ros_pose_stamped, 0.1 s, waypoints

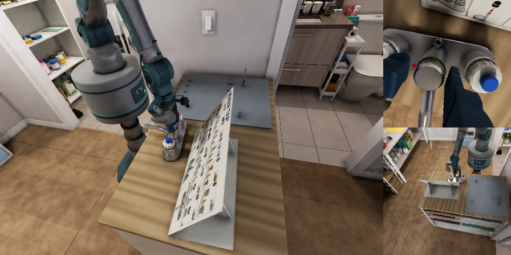R 442 -281 98, 0 0 -100, 0 -100 0, 48. Base. Camera 694 -761 615, -23 68 -70, 97 24 -8
pose: {position: {x: 0.4422, y: -0.2812, z: 0.0978}, orientation: {x: 1.000, y: -0.002, z: -0.001, w: 0.001}}
gripper: {position: 0.0476}
base: {forward: 0.0000, left: 0.0000, turn_left: 0.000}

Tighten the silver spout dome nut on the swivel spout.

pose: {position: {x: 0.4479, y: -0.2805, z: 0.0989}, orientation: {x: 0.993, y: 0.116, z: -0.001, w: 0.005}}
base: {forward: 0.0004, left: 0.0007, turn_left: 0.000}
